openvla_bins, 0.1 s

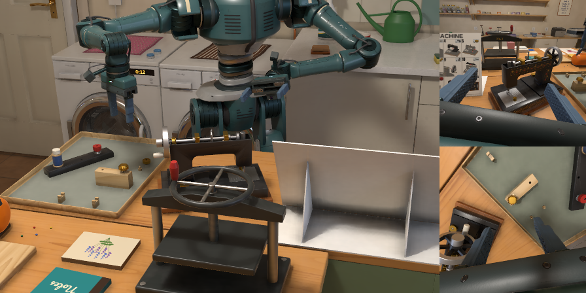R -281 -91 1789, 2 91 42, -69 -28 66, 67. L 127 -154 1909, -37 45 -81, -90 6 44, 110. Base. Camera 888, -3 -91 -42

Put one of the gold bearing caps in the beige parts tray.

140 122 124 128 136 132 155 128 128 128 128 128 128 254 128 128 128
